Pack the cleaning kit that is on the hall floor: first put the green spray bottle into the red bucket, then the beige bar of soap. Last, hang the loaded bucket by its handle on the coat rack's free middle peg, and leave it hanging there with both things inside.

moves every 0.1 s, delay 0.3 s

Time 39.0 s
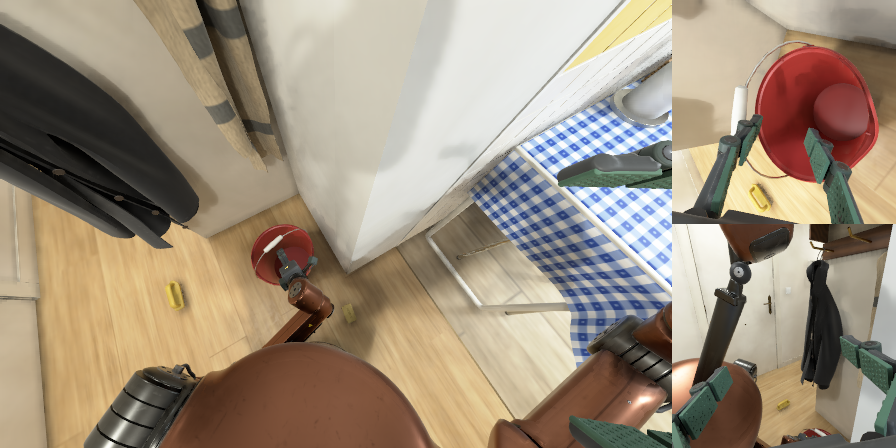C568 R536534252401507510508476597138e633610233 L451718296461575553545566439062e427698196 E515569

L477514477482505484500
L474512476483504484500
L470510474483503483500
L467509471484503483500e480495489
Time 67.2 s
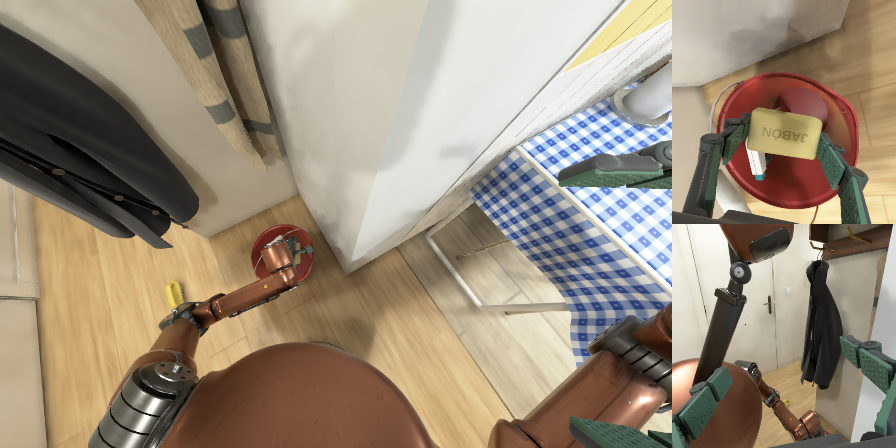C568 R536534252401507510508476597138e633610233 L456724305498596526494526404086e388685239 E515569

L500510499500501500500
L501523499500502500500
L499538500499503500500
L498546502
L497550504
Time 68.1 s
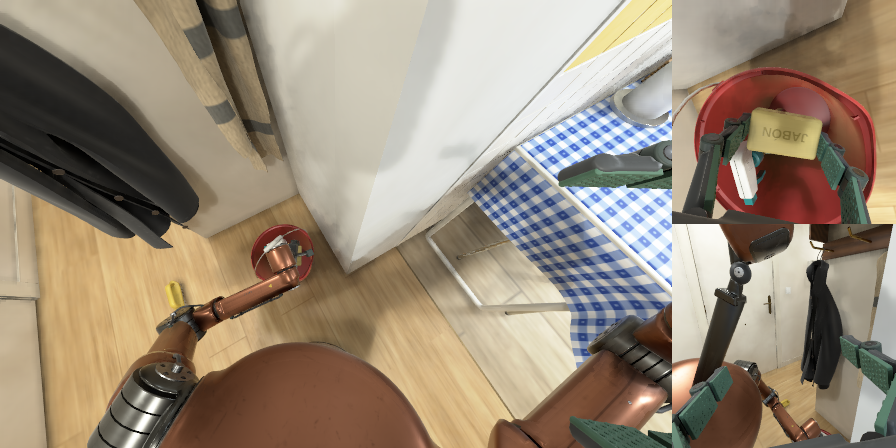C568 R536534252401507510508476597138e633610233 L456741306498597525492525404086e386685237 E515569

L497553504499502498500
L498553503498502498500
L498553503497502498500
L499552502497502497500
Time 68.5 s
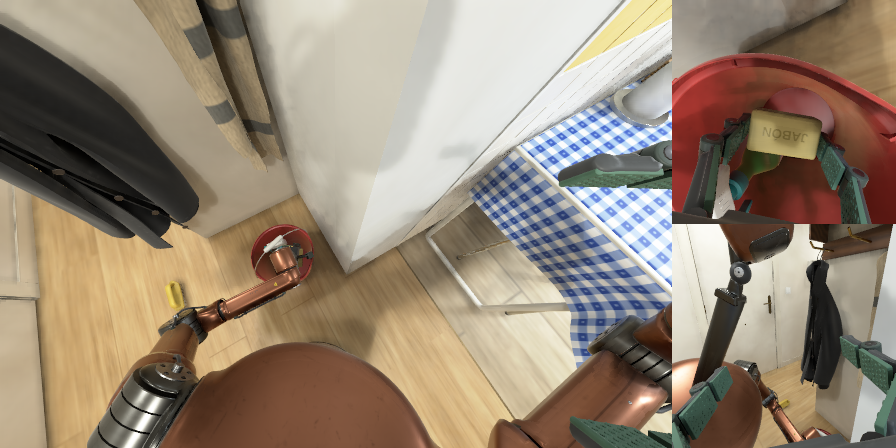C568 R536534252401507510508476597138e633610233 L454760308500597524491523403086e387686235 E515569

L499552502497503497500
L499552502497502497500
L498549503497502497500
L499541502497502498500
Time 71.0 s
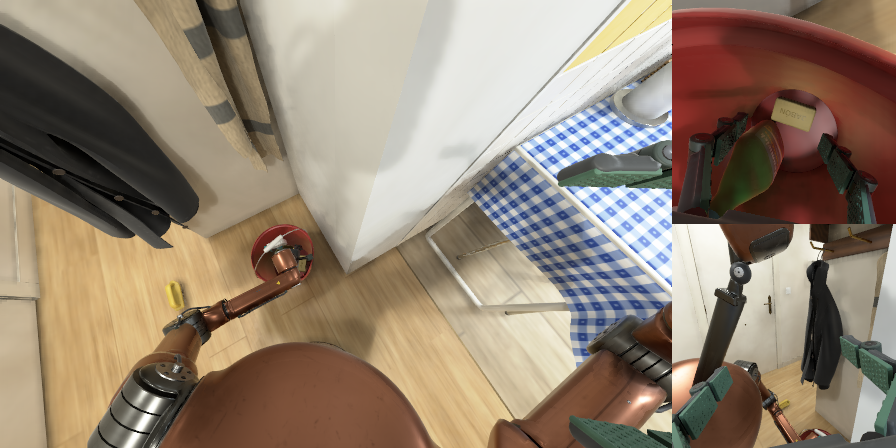C568 R536535252401507509508476597138e633611233 L454766308502597523490523403098e388687234 E515569

L505432493501498502460
L505436492503497501460
L505440491505494501460
L505451490509490501460
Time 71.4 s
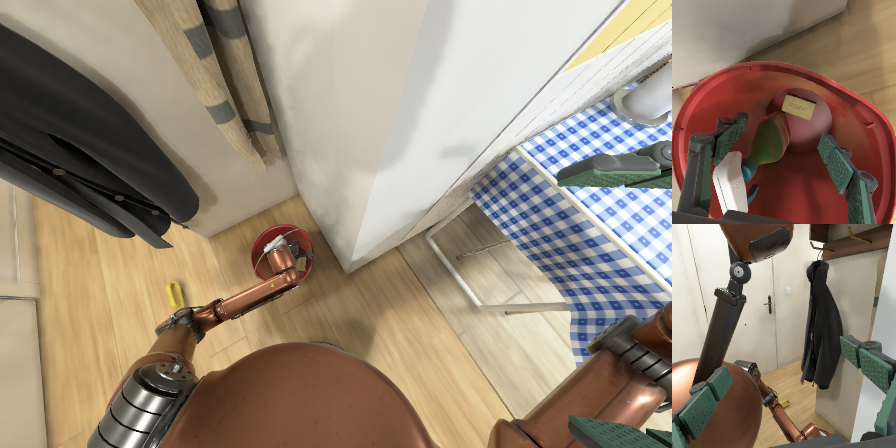C568 R536535253401507509508476597138e633611233 L455744306500597525491525404098e385685236 E515569

L505461488512486501465
L504469487514484500500
L502472488515483500500
L499474489516483500500
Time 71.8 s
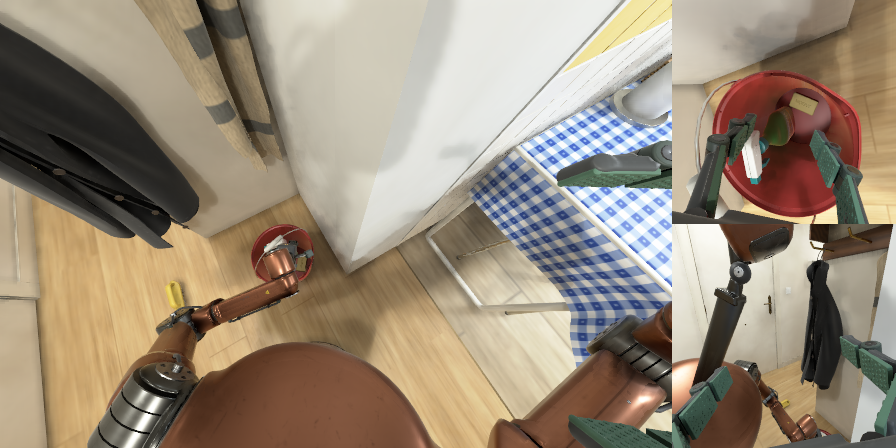C568 R536535253401507509508476597138e633611233 L457726303496594534500534406069e387686235 E515569

L496476490516482500500
L492477492517482500500
L488478494516482499500e513510474
L483480496516483500500e513510466
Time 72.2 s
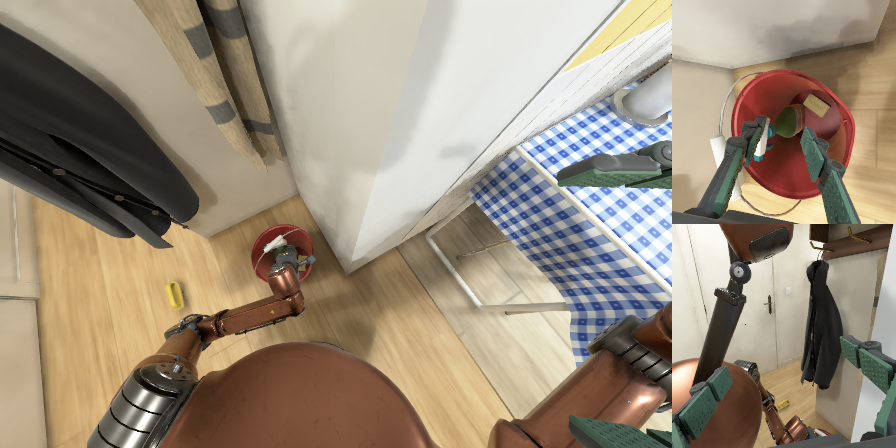C568 R536535253401507509508476597138e633611233 L457718299489588547516548414052e390689231 E515569

L478481497516483500500e515510459
L473481499516483500500e516508454
L470481499516483500500e517506451
L471482499515485500500e517504453
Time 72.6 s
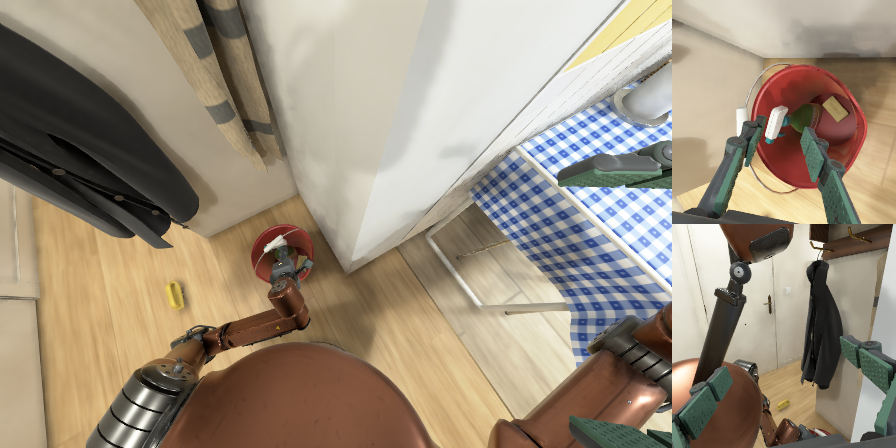C568 R536534252401507510508476597138e633610233 L452710297477576561534564432052e396693219 E515569

L475484498513487501500e516502460
L483490498509491501500e511501474
Le506500487
hold
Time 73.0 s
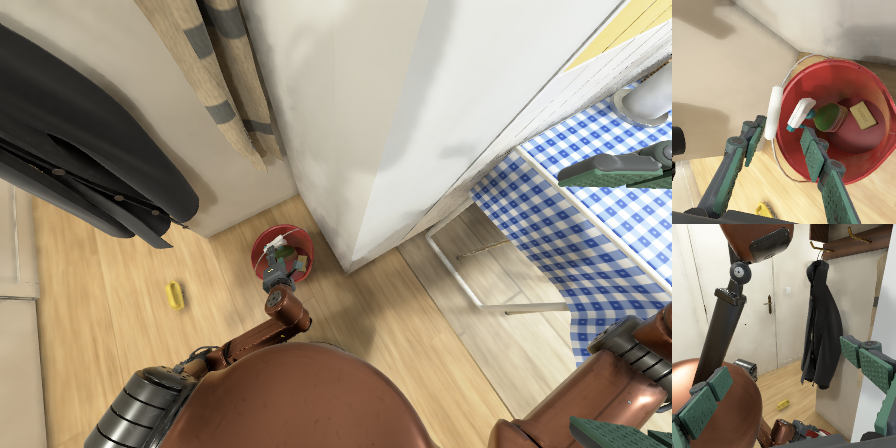C568 R536534252401507510508476597138e633610233 L443704297467567567545573449052e400694207 E515569

hold
hold
L496507508
L492514516
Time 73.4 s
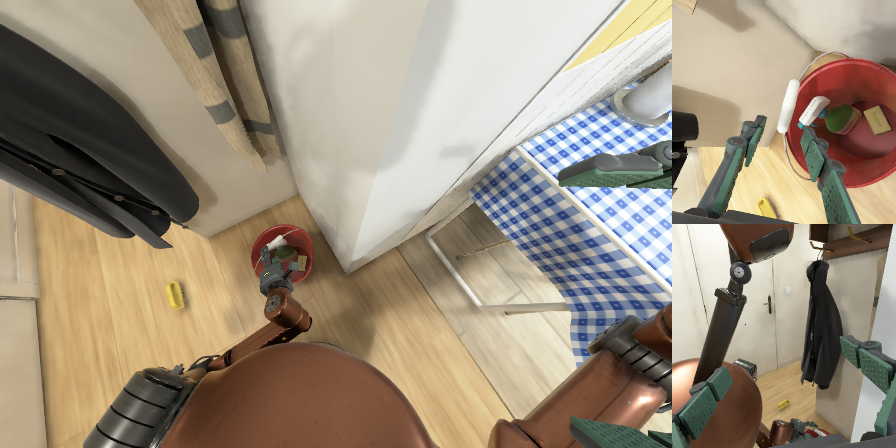C568 R536534252401507510508476597138e633610233 L440702297463562569547577456052e403694201 E515569

L488520523
L487521525500501500500
L488520523
L490517519
L494511512
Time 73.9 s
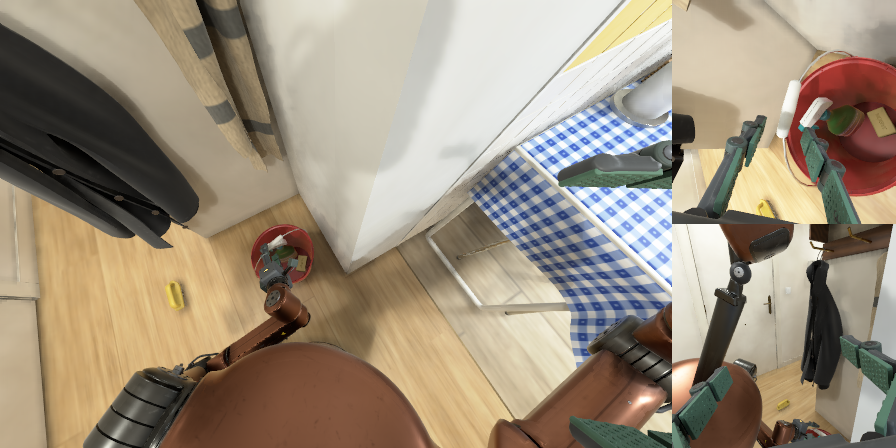C568 R536534252401507510508476597138e633610233 L438707302462562569547577456052e400694203 E515569

L497505506
hold
hold
hold
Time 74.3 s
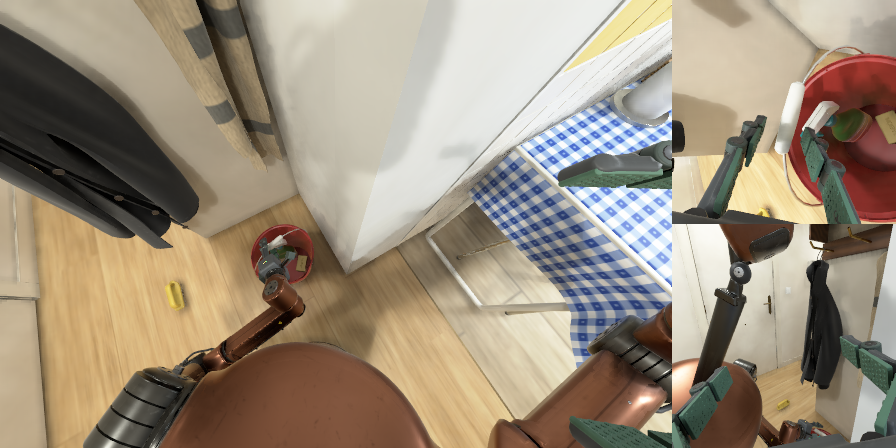C568 R536534252401507510508476597138e633610233 L435713308463562569546577455052e398693204 E515569

L500500499500500500460
L500500499500500500460
L500500500500500500460
L500499500500500500460
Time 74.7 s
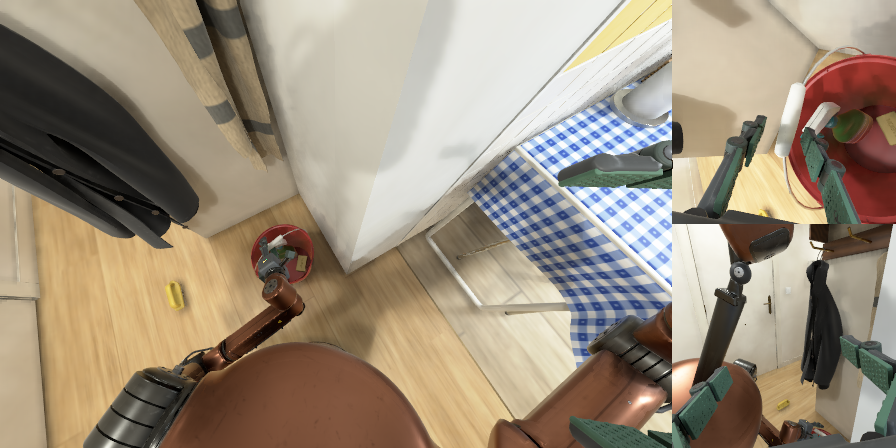C568 R536534252401507510508476597138e633610233 L434713308463562569546577455052e398693204 E515569

L500499500500500500462
hold
hold
hold
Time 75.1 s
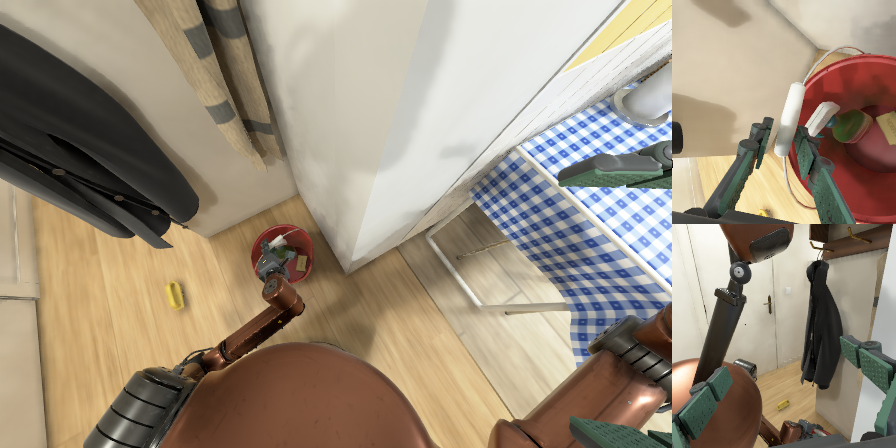C568 R536534252401507510508476597138e633610233 L434713308463562569546577455029e398693204 E515569

L500497500
L501488501497501503500
L502477502495503505500
L507465507495509506500
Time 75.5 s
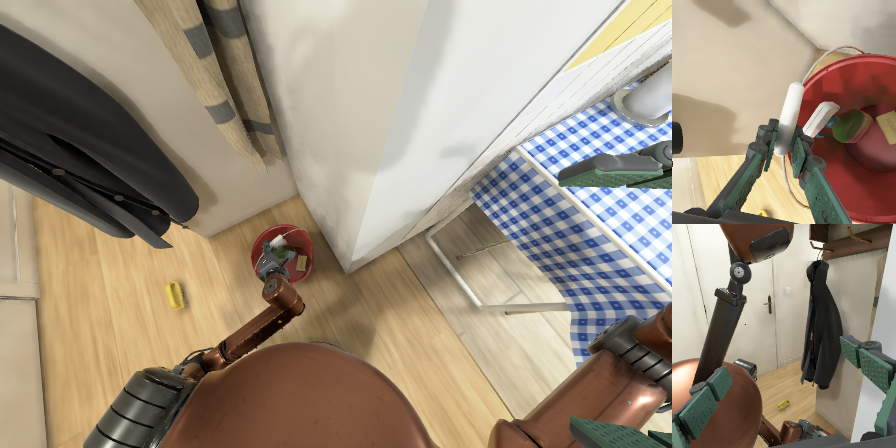C568 R536534252401507510508476597138e633610233 L434713308463562569546577455018e398693204 E515569

L511460510496515504500
L514460512499518502500e485494525
L513466511501517501500
L509477507502511500500
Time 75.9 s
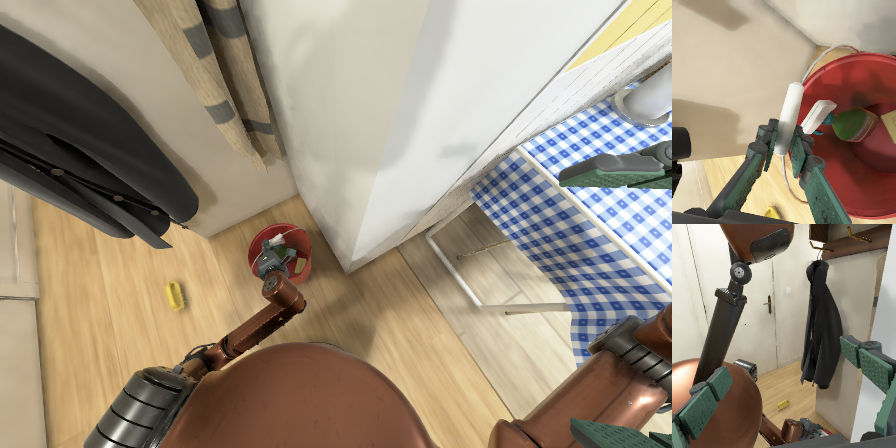C568 R536534252401507510508476597138e633610233 L435707309464564567539576448018e398694211 E515569

hold
hold
hold
hold
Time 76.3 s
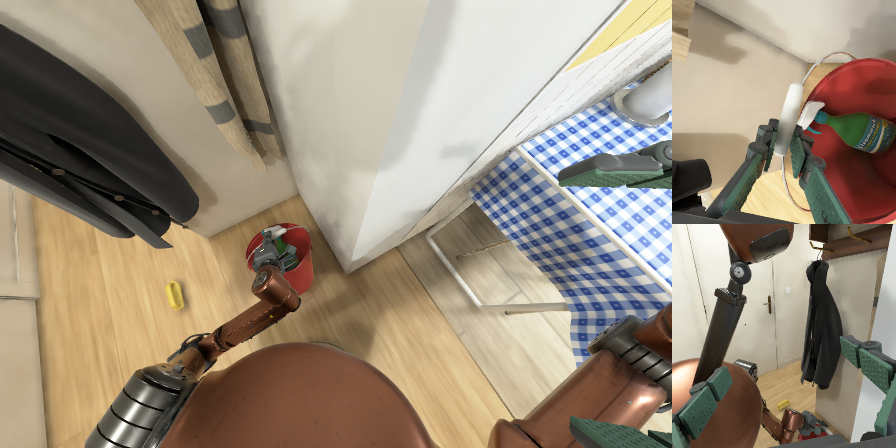C568 R536534252401507510508476597138e633610233 L439698313475565572529576441018e394692216 E515569

L500496499500500500500
hold
hold
R500498498 L501495499
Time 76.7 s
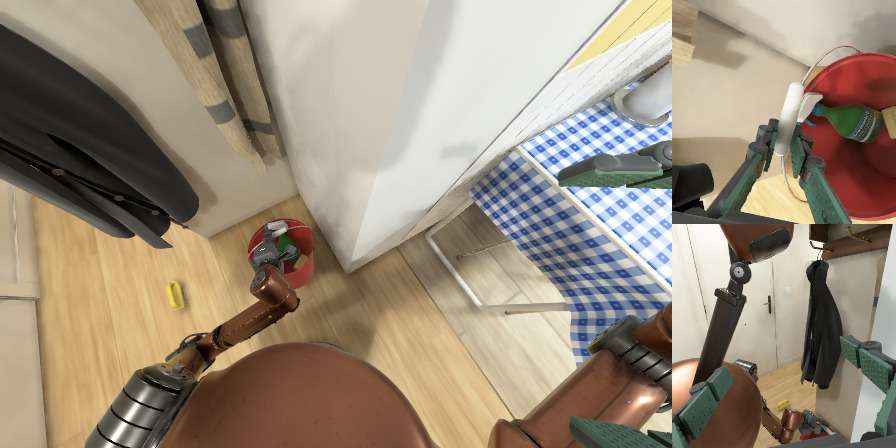C568 R536534252401507510508476597138e633610233 L439697313475564572528576442018e394692216 E515569

R500495497e500495498 L501492499e502497497
R500490497e499491496 L500487499502500499500e504494494
R499485496e498486494 L500481499e506489493
R499481496501500500500e497482493 L500477499e506485492
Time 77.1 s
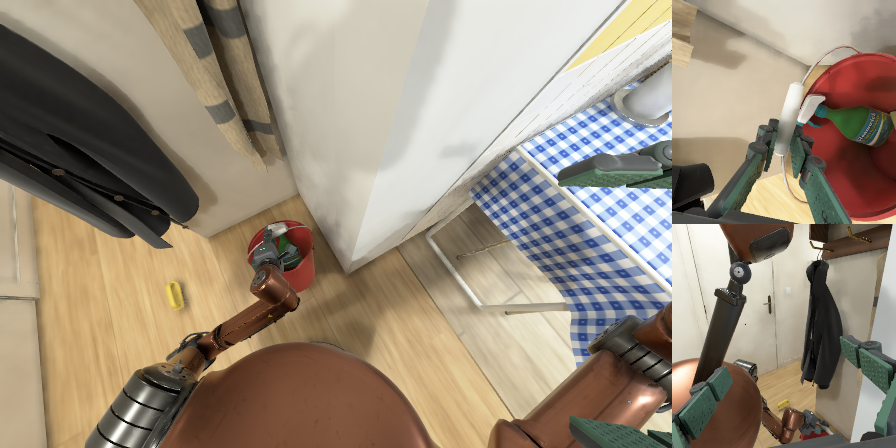C568 R536534252401507510508476597138e633610233 L439697313475565572528576441018e394692217 E515569

R499477497e496478492 L500473499e507481494
R500473497e495473491 L500468498501500499500e508478495
R500469497e495469492 L500464498e508477496
R500467498e494468492 L501464498501500499500e508477497
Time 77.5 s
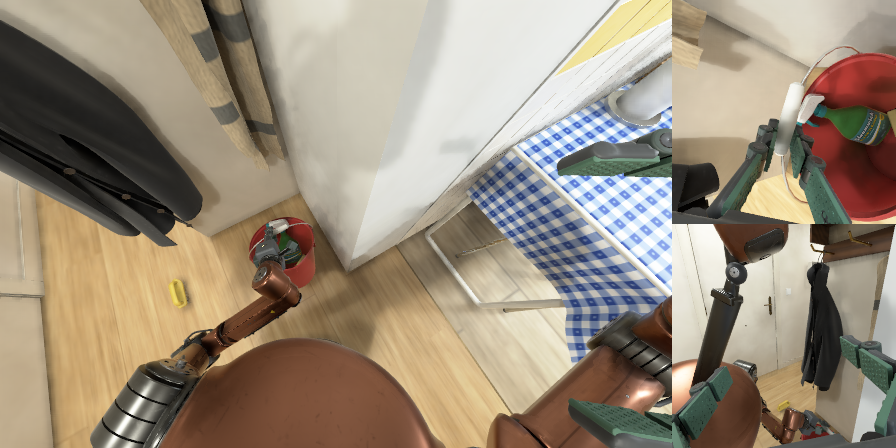C568 R537535255401507509507476597138e633611235 L440697317475564573528576442018e397694219 E515569

R500469498e494470492 L501467498e507476497
R499473498e494473492 L501469499e505475496
R500474498e494475491 L500470499e503474495
R500473498e495474491 L500469499e503474495
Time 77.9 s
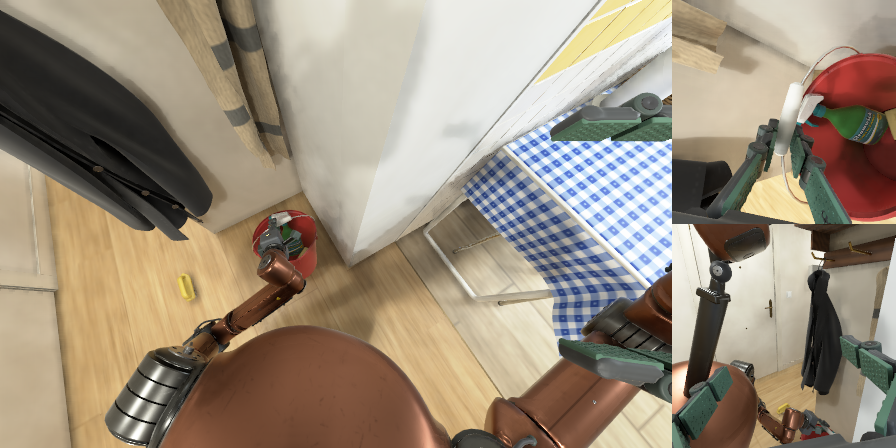C568 R540535265401507509507476597138e634610242 L443698327476564573528576442018e403696228 E515569

R500472498501501500500e495472491 L500469498e503474496
R500474499e495473491 L500470498e503474496
R500475499e495474491 L500472498e503474496
R500476499e495475491 L500472498e503474495
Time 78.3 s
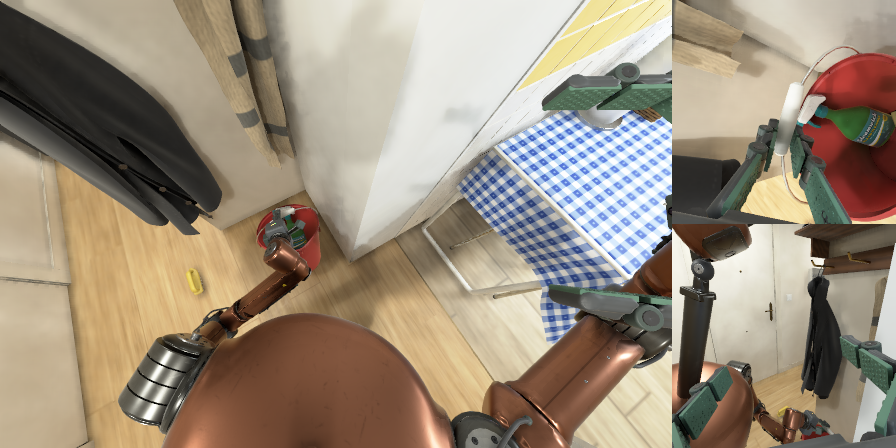C568 R542537272401507509507476597138e634613248 L445699335476564573528577442018e406699235 E515569

R500473499e495473492 L501470499e503474496
R500473499e494472492 L501469499e503473497
R500473498e494472492 L501469499e503473497
R500473499e495472492 L501469498e503473496
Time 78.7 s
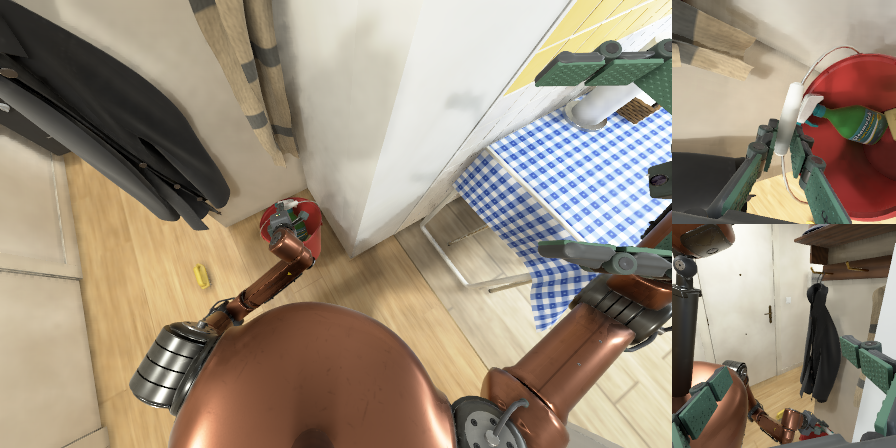C568 R544538281401507510508475597138e635614254 L447701344475564573528577442018e409700242 E515569

R500473499e495472492 L500470498e503473496
R500473499e495472493 L500470498e503473496
R500474498e495473493 L500471498e502473496
R500475499e495474493 L501471498e502473496
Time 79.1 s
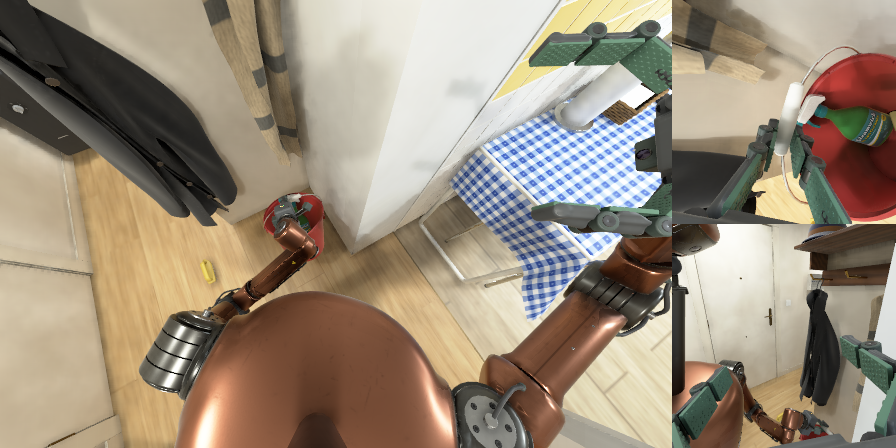C568 R546539291401507510508475597138e635614260 L450702353476564573528577442018e413700250 E515569

R500474499e495472493 L501470499e502473497
R500474499e495472493 L500470499e503473497
R500474499e495472493 L500471499e502473497
R500474499e495473493 L500471498e502473496
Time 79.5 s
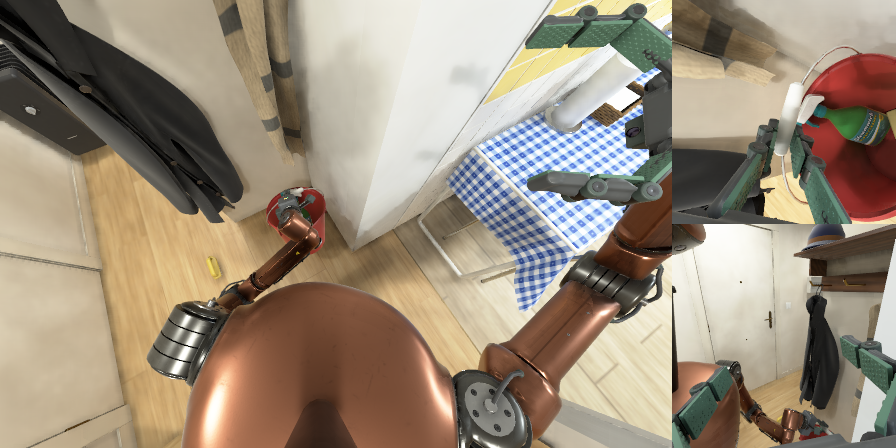C568 R548540297401507510508475597138e635616265 L452703360475564573528577442018e415702256 E515569

R500473499e495472494 L501470498e502473497
R500474499499500500500e495473494 L501470498e503473497
R501475499e496473494 L501471498e503473497
R500475500e496473494 L500471498e503473497
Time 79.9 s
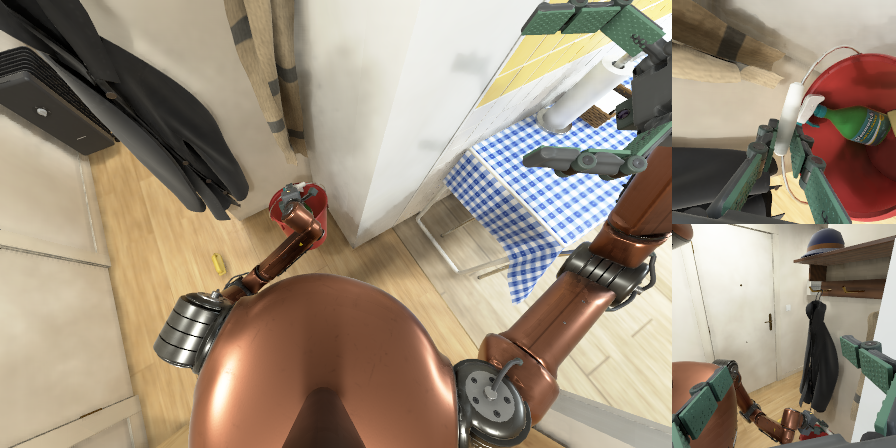C568 R550541306401507510508475597138e635615270 L454704368475564573528577442018e418701263 E515569

R500474500e496473494 L500471498e503473497
R500474499e496473494 L500471498e503473497
R500474499e496473494 L500471499e503473497
R501474500e496473494 L500471499e503473497
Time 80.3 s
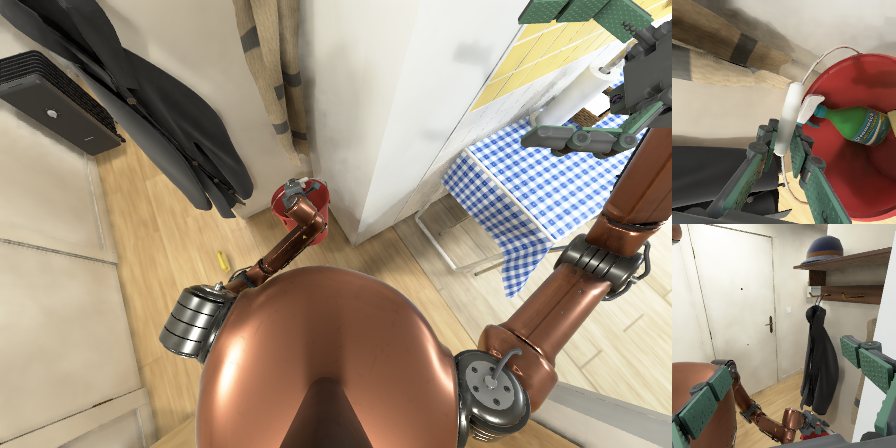C568 R552542312401507510508476597138e636615275 L456704374475564573528577442018e420702268 E515569

R501474500e496473495 L500471499e503473497
R500476500e496474495 L500473498e503473496
R500478499e497476494 L501475498e503474496
R500482500e498480494 L501478498500500500500e503475495
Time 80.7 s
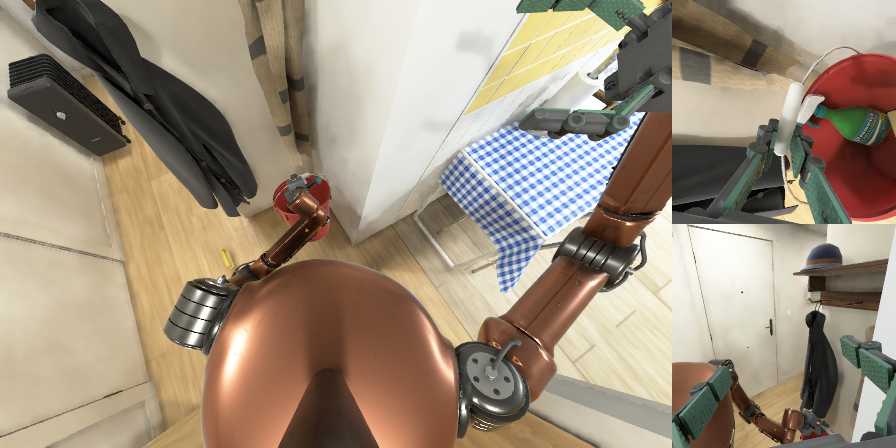C568 R554542318401507510508476597138e636615279 L457705380475564573528577442018e423702273 E515569

R501486500e498485495 L501483498e503481496
Re499490497 L500488498e502488496
R500496500 L500493498e502496497
hold
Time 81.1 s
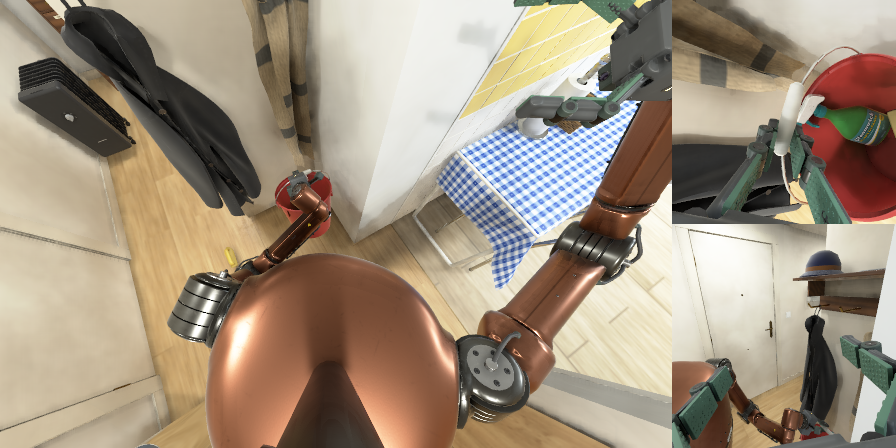C568 R555543323401507510508476597138e636617282 L458706385475564573528577442018e425703276 E515569

R500498499
hold
hold
hold
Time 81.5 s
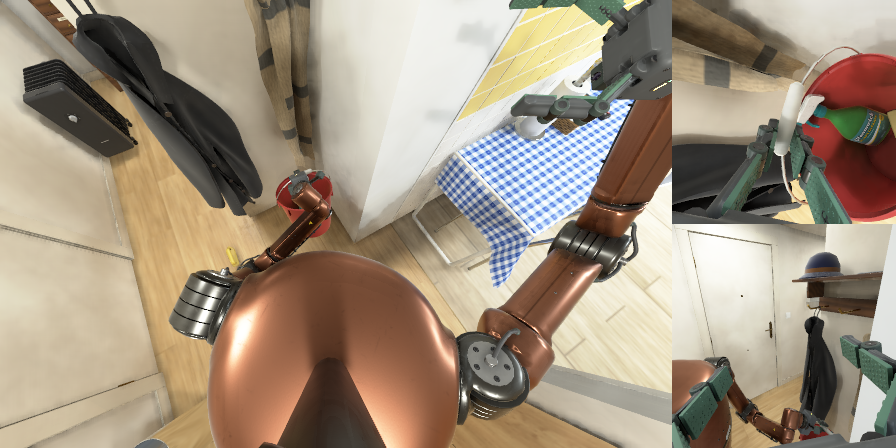C568 R556545325401507510508476597138e636618282 L459708386475565572528576442018e426703277 E515569

hold
E508488
E526461
E548427
E567399
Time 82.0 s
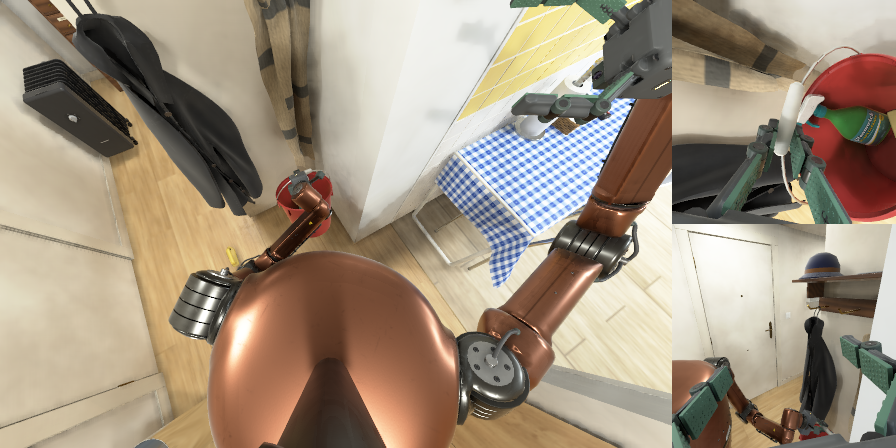C568 R556545325401507510508476597138e636618282 L459708386475564572528576442018e426703277 E515569

R500499498 E574388
E568398
E548428
hold
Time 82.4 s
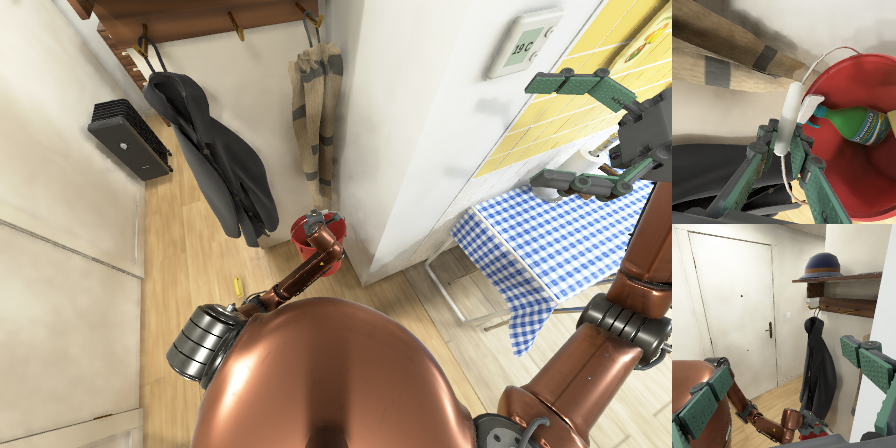C555 R568548313403507524522476595138e642622258 L481711387486564575519576438018e433707284 E524556

hold
hold
hold
hold
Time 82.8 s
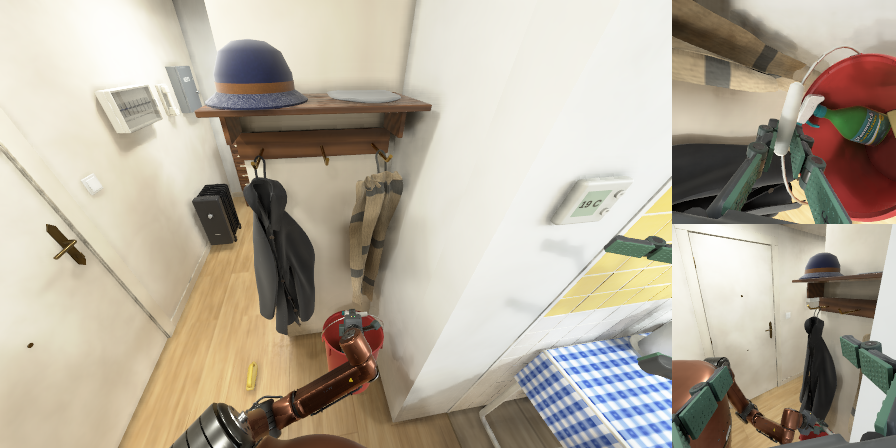C535 R585555290412507547544476587138e644629220 L519718383505564576504576435018e447714294 E538535

hold
L501484500
L502470501502501499500
L504451504503501500500
L505439505505501500500
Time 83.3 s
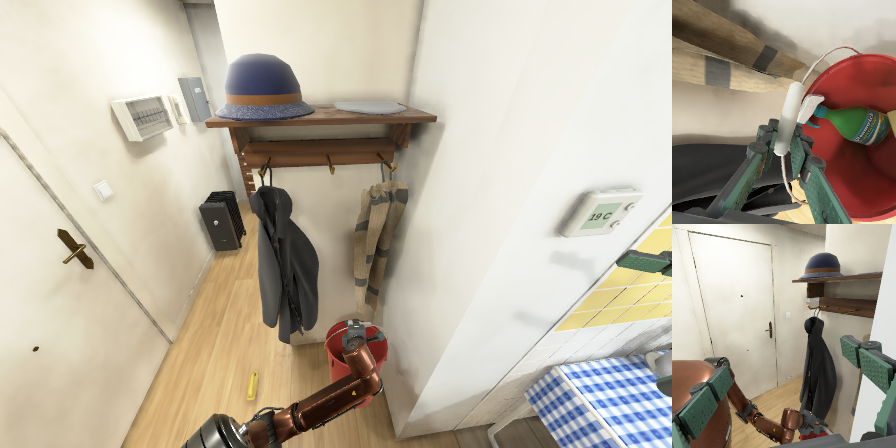C534 R586556290412507547545476586138e644629219 L520718383505564576503576435018e447714295 E538534

L506431507506500500500
L506428507506500500500
L506427508506501500500
L506427507506501500500
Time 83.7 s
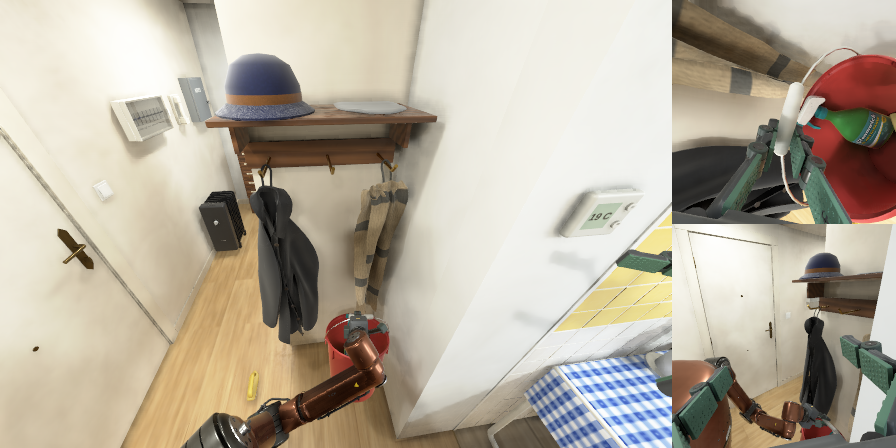C534 R586556290412507547545476586138e644629219 L521704385506562578502578437018e451712300 E538534

L505428507506501500500
L503427506506500500500
L501427505506501500500e536473531
L499426504506501500500e546475520
